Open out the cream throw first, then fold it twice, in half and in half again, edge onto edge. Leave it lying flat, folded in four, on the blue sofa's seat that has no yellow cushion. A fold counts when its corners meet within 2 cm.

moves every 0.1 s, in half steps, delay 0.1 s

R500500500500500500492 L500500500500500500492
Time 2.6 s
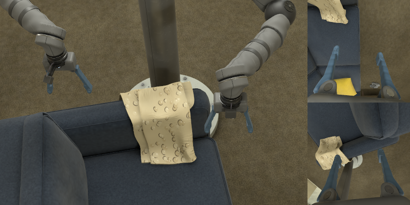C554 R401813494500600500400500505124e348728556 L534828457500600500600500495124e579768527

R511516514495480504500 L492512532496516495500
R528542537487450511484 L478530581487540491484
R544564559482420518500 L466548631481564485500
R555576571477404522475 L456556660476578481475
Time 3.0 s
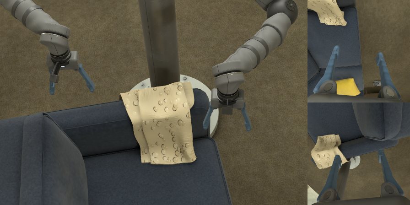C554 R403817497497600496400497491123e348730557 L532830463503600496599497484122e581769529

R559580573476398521500 L453560669476582481500
R561582574476396521492 L451558673476584481492e549530588
R562582575476394521500 L451558673476584481500
R565582574476394521492 L449558672476586481492
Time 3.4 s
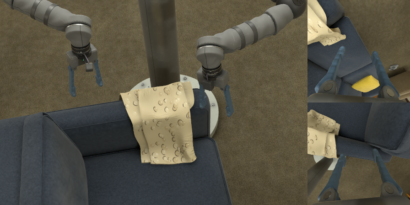C554 R412829508491598480421481442091e347739559 L526840489509598480582481445091e591774543

R565582574475394523500 L449558672476584481500
R565580574473394522491 L448558671476584481491
R563580578474400520500e510568521 L447558668475580483500
R561578579473408518496 L446556661474576484496
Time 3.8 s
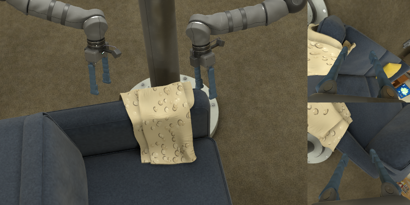C554 R423844521497592461474462411074e349753563 L517850519505592461542463417074e595781559

R554578582472426515500 L448556649472564490500
R546576585469444511496 L446554634469550495496
R538574587468466506500 L446554621465536502500e478546569
R533572589466482500496 L446552609465524507496e470548568
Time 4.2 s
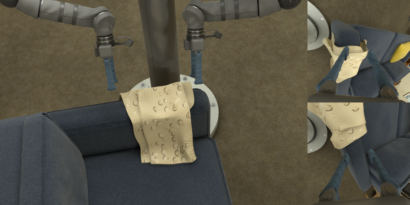C554 R430855533505586450507450414066e350762566 L510858539497586449515450415066e594786568

R528570589466492496500 L447552603463518510500e462550564
R527570591466498496500e521614608 L445552598464516513500
R522554575471500494500e516594605 L454542580469512511500
R513534549481500497500e509562579 L471524552
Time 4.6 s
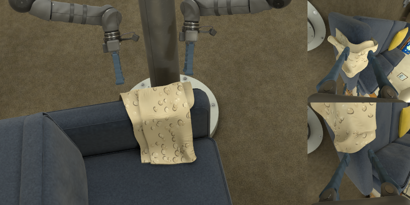C554 R434866546509576436510435425062e353779578 L502867555487574434510435425062e589794579

L485510524
hold
hold
hold
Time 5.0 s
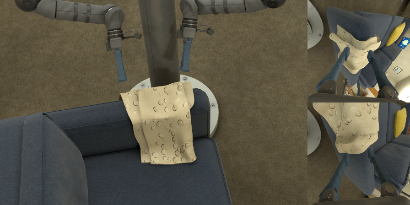C554 R435869551510572431510430429062e354786588 L499869560484570430510431429062e586797583

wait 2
R501526476 L508524471500496496500
R502550452498500499500 L517546446498490490500
R503564438 L520558431499490488500
R503562443498500499500e533510467 L517556437498490490500
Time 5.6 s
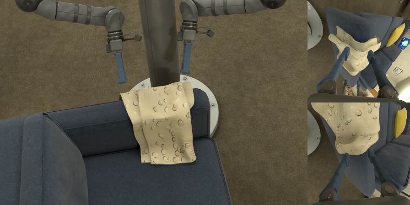C554 R436873547510571431510430429062e357787585 L500873555488570429510430429062e584798582

R503552454e531508471 L512548450
R504542462498500499484 L507540461499498497484
R501524476 L504524475
R502506488500500500469 L502506488500500500469
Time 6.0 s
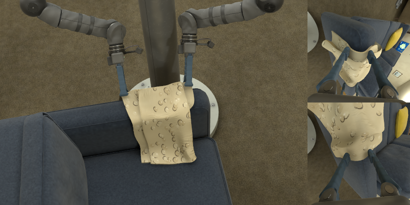C554 R436881540510571430510429430062e360788582 L502880547492569428510429430062e582799580

R500492496 L500492496
R501486498500500500490 L501486498500500500490
R498484499500500500490 L504488497501500498490
R497488505502500501490 L502488496500500500490
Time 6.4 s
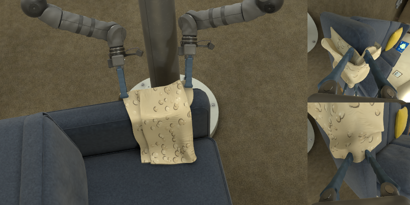C554 R436881538510570429509429431032e361788581 L502880547492569429510429430034e582799579

R498486504502500501490 L502486496500500500490
R501484503500500500490 L501484498500500500490
R501486503500500500460 L500484496498500499490
R501486503500500500476 L501484494498500499490
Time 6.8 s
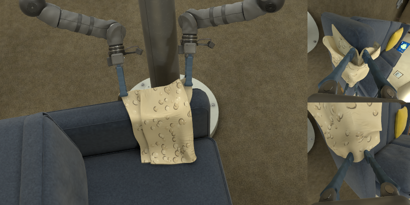C554 R436878538510571430510429430021e359787581 L502878547492570429509430429025e583798579

R500482500 L501480494498500499490
R499476497 L500472496497500501472
R499460493e487484491 L500452487e513490493
R500448491e485478490 L501434476e516486490
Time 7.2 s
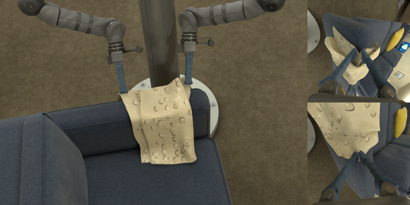C554 R436876539510571430510430430002e358787582 L502877549492572431509431428007e583798580

R500456491 L502438474
R502470492
hold
L500496500
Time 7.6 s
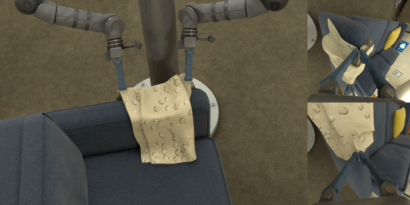C554 R436869538510571430510430429002e356784580 L503868545492570429509429430004e586796578

hold
hold
hold
hold
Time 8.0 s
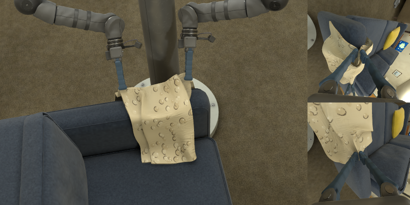C554 R436869538510571430510429430001e356784580 L503868545492569428509429430004e586796579

hold
hold
hold
hold
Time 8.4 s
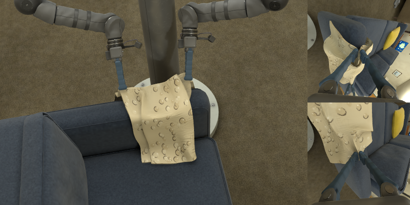C554 R436869538510571430510429430001e356784580 L503868545492569428509429430004e586796579

hold
hold
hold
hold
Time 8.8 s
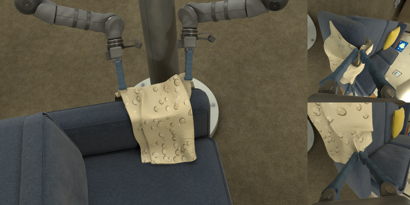C554 R436869538510571430510429430001e356784580 L502868545492569428509429430004e586796579

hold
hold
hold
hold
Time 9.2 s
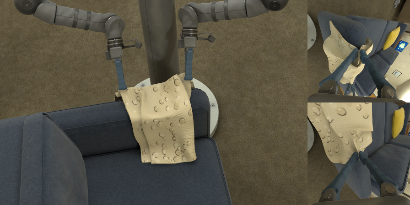C554 R436869538510571430510429430001e356784580 L502868545492569428509429430004e586796579

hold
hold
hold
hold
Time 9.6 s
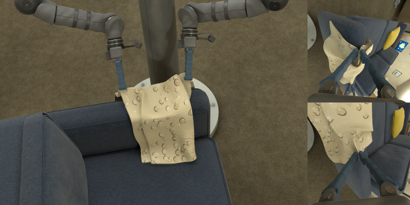C554 R436869538510571430510429430001e356784580 L503868545492569428509429430004e586796579

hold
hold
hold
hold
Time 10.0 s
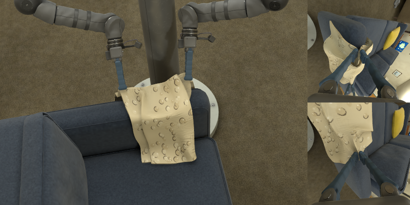C554 R436869538510571430510429430001e356784580 L503868545492569428509429430004e586796579

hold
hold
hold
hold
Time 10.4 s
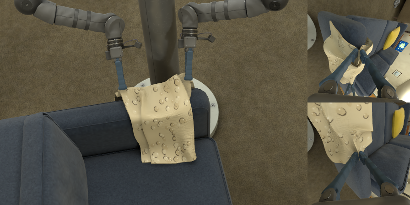C554 R436869538510571430510429430001e356784580 L503868545492569428509429430004e586796579

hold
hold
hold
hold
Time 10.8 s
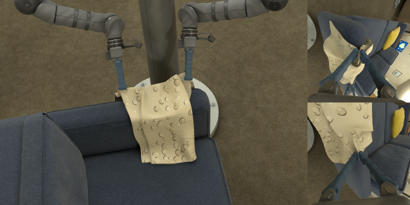C554 R436869538510571430510429430001e356784580 L503868545492569428509429430004e586796579

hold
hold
R484466492507498499500 L499466497509494496500
R470430484514496498500 L501434494515490492500
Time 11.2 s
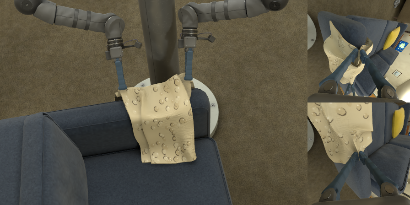C554 R436869538510571430510429430001e356784580 L503868545492569428509429430004e586796579

R454404476520496497500e431400478 L502408492520486488500
R451400477520496497500e431390478 L505406491519486485500
R449412481518498500500 L507416495515484485500
R447426484515498501500 L512428495511484483500e467528542
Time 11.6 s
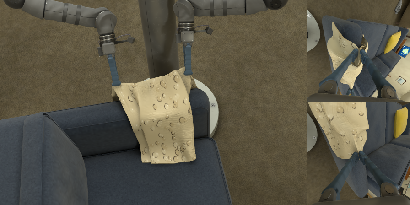C554 R430855534512577437510436424001e345768577 L503855544501577436510436424004e585798583

R447442486513500505500 L517444498506484483500
R444456487512502504500 L521454495503484481500
R447468484511504506500 L521468495502486483500
R454482481511504506500 L519482490505490487500
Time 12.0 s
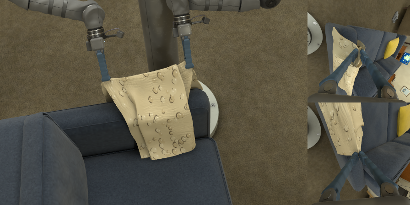C554 R422847532511581442511441420001e340758577 L505847544512579439511438422004e581801588

R467502472511504506500 L517504480507494495500
R477526466511502506500 L513526471511498501500
R490546459512502504500 L510546463516502508500
R500562453510500503500e533506454 L508562454519506512500
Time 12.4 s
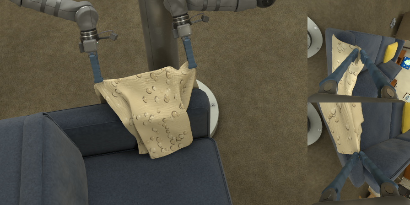C554 R416846529508584447511446416001e338753577 L508846541518580442511440421004e578803590

R505568446511500501500 L507568447521508516500
R508568441511500501500 L507570443521508516500
R509564435512500502500 L507568434519506515500e534458416
R511560427512500502500 L510564424517504511500
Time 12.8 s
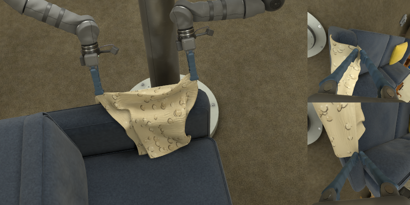C554 R416856521507587452512452413001e344754569 L509856534511586450512449415004e584798580

R511556418512500502500 L513562414516504508500
R511554413512500502500 L513558410515502506500
R513552410512500502500 L515556406514502503500
R514548413511500501500 L513552410512500502500
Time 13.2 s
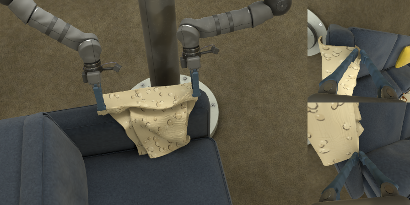C554 R418867507506591459513459410001e355756557 L511867519506591458512458410004e586793566

R509534435 L510538433
R504518462 L507522461
R501508485502500501500 L502508483502500501500
hold
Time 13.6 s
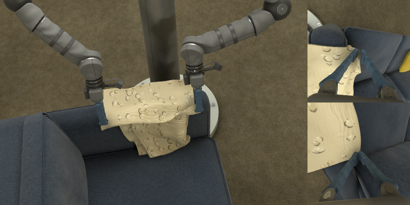C554 R420872498505593463513462408000e361756553 L512873510505593463513463408004e585792561

hold
L501502498
hold
L500500500500500500500
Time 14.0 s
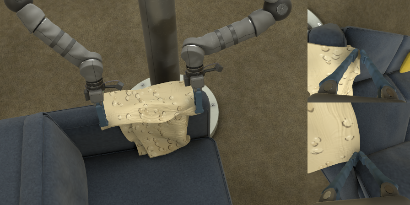C554 R420872497505593463513463408000e362756552 L512873509505593464513463408004e585792561

hold
hold
hold
hold
